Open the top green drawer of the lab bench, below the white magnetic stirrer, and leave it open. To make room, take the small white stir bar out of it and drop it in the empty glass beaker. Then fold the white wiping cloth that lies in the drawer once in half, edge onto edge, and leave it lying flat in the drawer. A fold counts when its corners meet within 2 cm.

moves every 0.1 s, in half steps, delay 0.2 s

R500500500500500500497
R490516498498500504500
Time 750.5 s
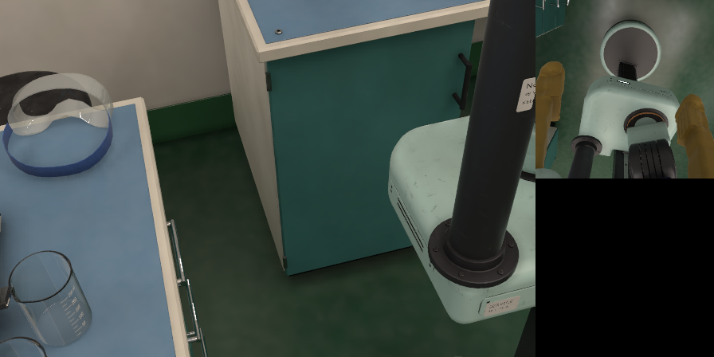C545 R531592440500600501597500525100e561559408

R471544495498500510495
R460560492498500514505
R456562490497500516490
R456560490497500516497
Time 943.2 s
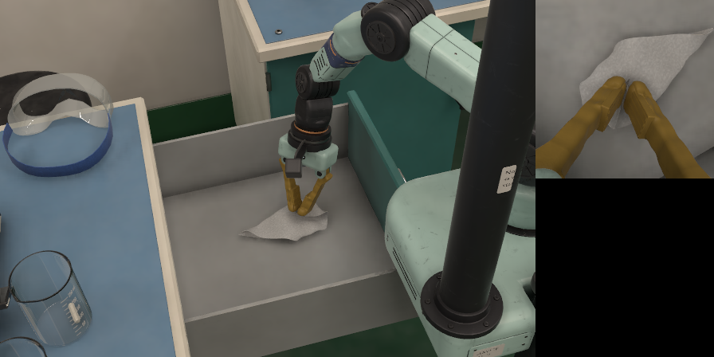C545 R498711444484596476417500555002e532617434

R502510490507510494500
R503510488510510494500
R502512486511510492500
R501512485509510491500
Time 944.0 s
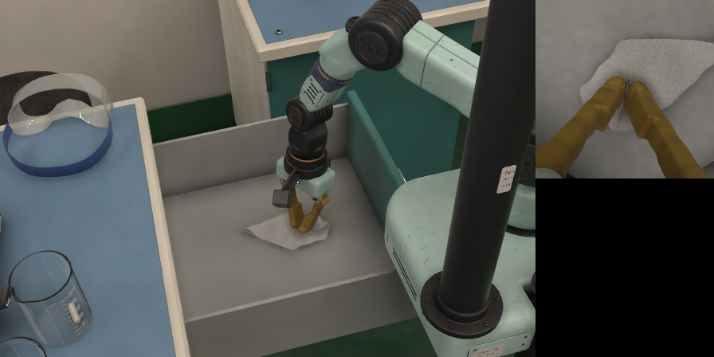C545 R498716439491599491426500567002e527615428

hold
R502500501500500500514
hold
hold
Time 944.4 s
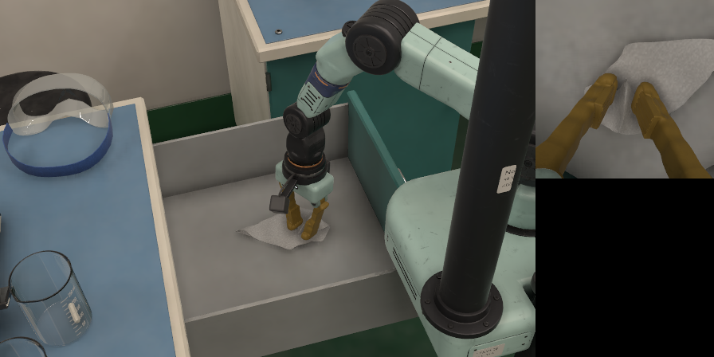C545 R498717438492599492427500569021e526616426

hold
R500496500500500500505
R500484500500502500500
R499470502501504498505
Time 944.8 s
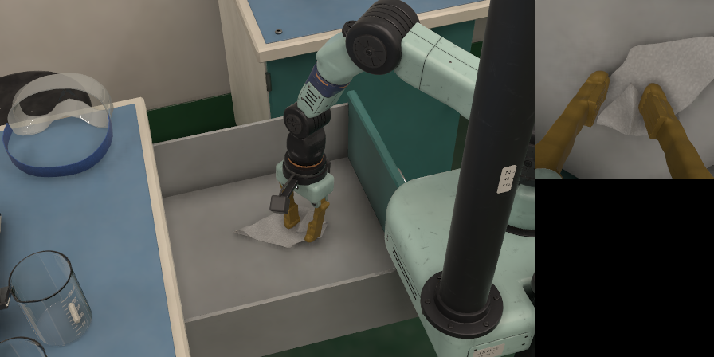C545 R498716438492599492427500569034e526616426

R503462504503506499500
R505460503503508499510
R507462503501510498500
R509462504499512497510
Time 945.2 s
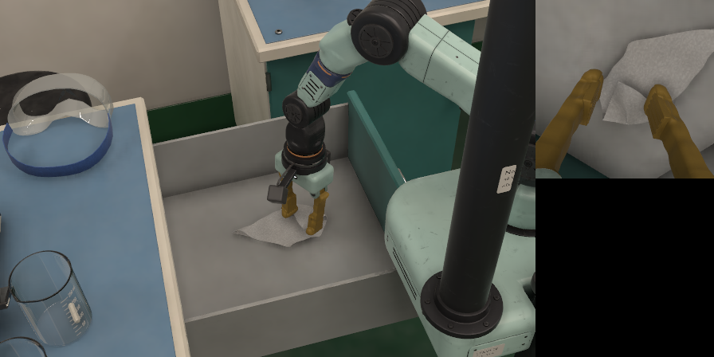C545 R499710439493600494430499571045e528611425

R511462505501514498500
R512462503502516496511
R512462503502516496500
R514462502501516498510
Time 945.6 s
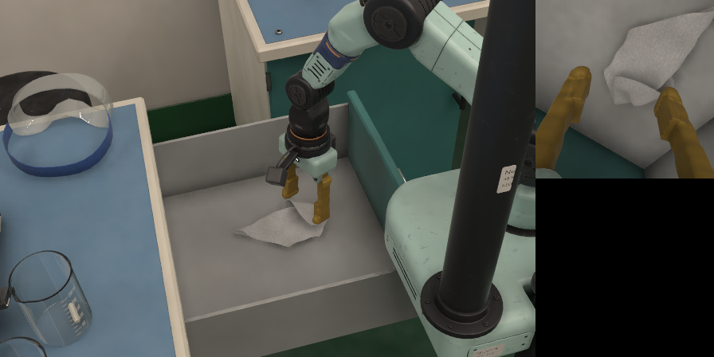C545 R501702440493600495437499577065e531605424

R514460504501516498500
R513460506502516496510
R511460505502514496500
R512458503501514498510
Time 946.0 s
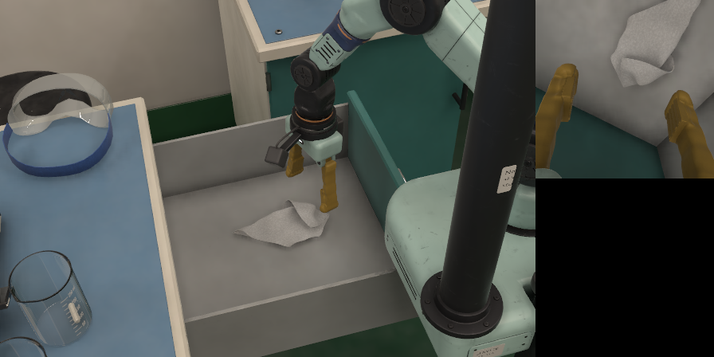C545 R503693440494600497446499584085e535599421

R514458504499516497500
R515462505499516497500
R510478502501510498500
hold
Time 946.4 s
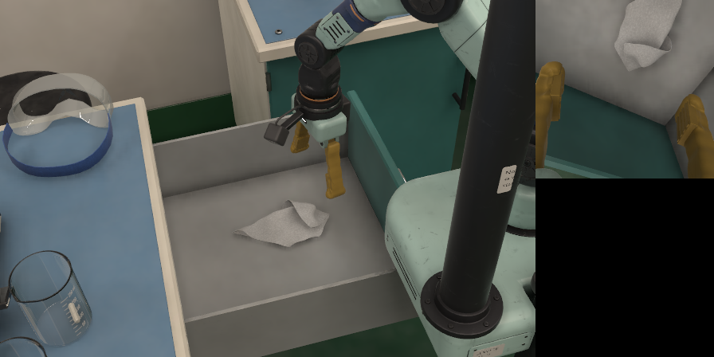C545 R506685441495600498456500590100e540594419

R500500500
hold
hold
R487512498500500500488
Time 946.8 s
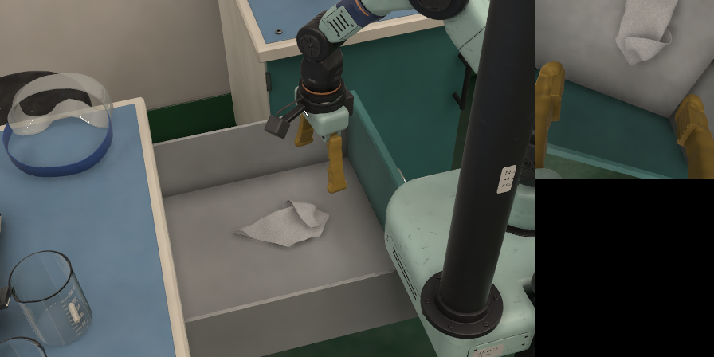C545 R507683442496600499459500591100e541592418

R474526499500502500476
R468530498
R468528498500502500464
R470528499500502500500
R471530500500502500482
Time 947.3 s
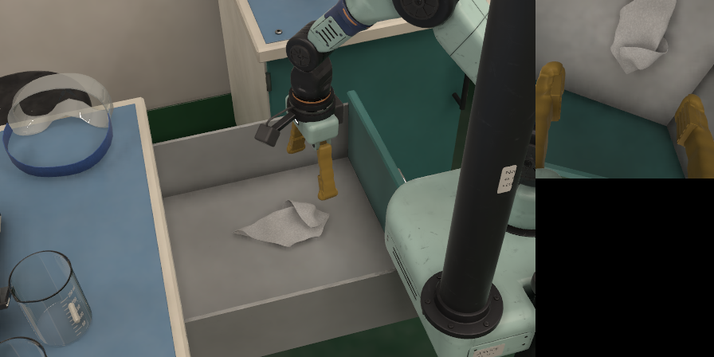C545 R503687441496600499460500591094e537596419

R470532499
R469532496500502500487
R470532497
R472534498500502500487
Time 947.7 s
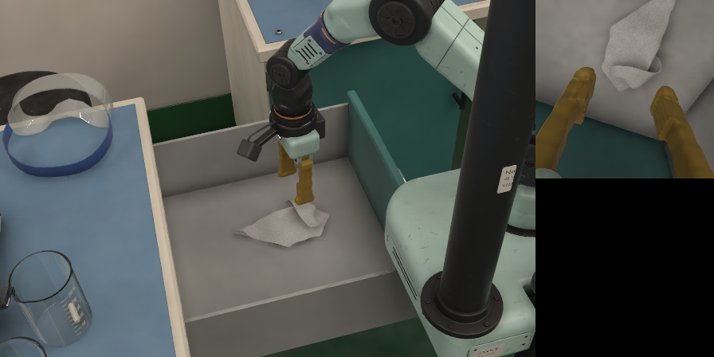C545 R496693441497600499461500592053e531603421

R474534499
R477532498500502500487
R476532495
R477534493502502501491
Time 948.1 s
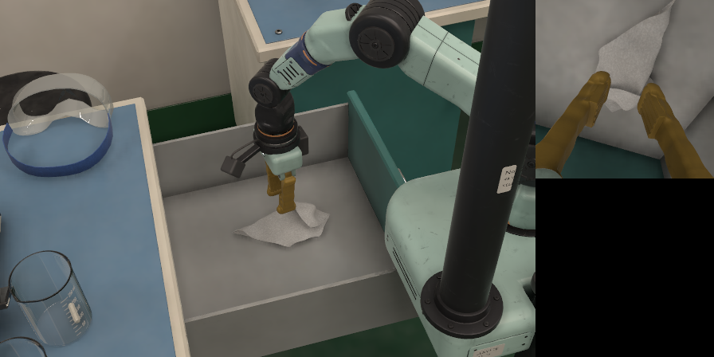C545 R490701440498600498462501592028e526610421

R478534494
R482534496500502500500
R486534498
R492530498500500500500
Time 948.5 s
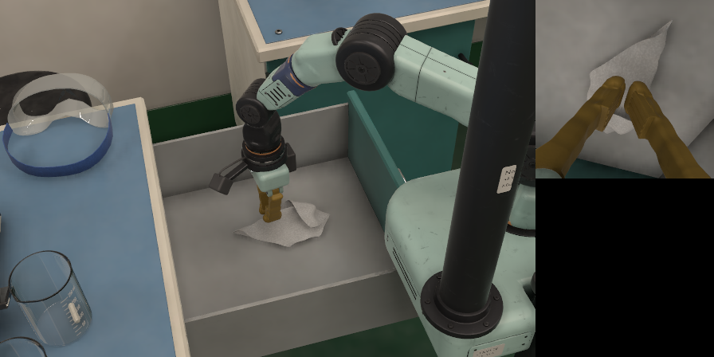C545 R485708439499600499463500593003e522618421

R496518500
hold
hold
hold
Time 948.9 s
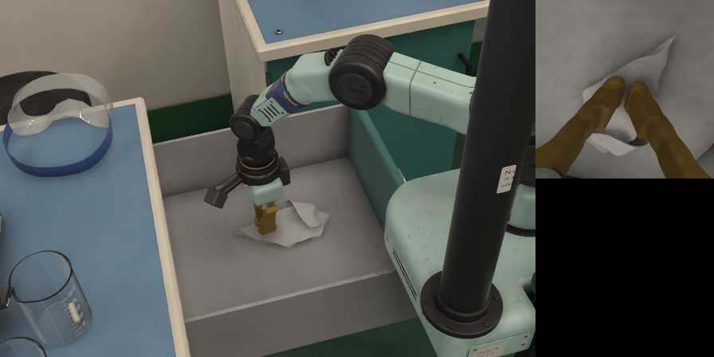C545 R483714439500600499463501593003e520625421

R503500499
R505500494
R509500491502502501500
R506502492
R504508495
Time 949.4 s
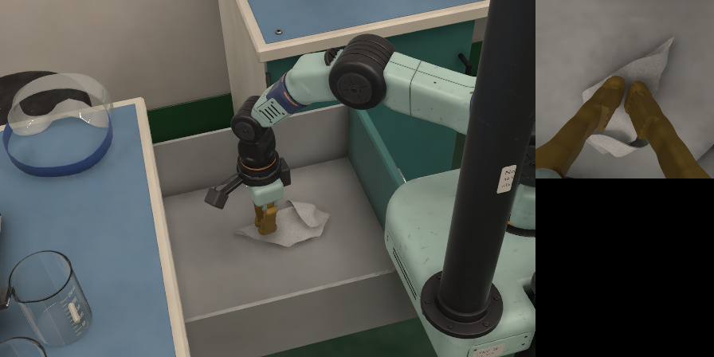C545 R484714438499600499463501593003e520624421

R501510498
R500508500
R500508500
R503508499
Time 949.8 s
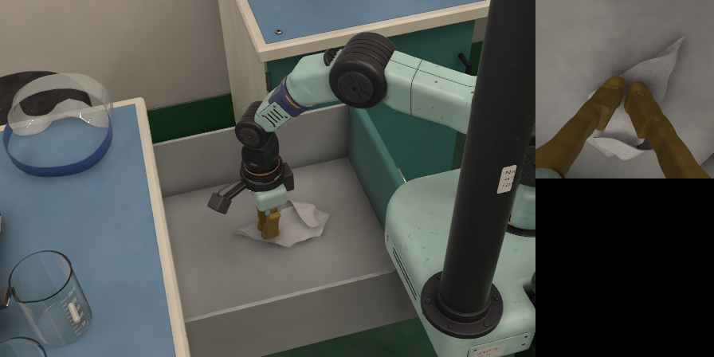C545 R485715437499600500464500593003e520623420

R503506499
R500506500
R500506500
R500504500
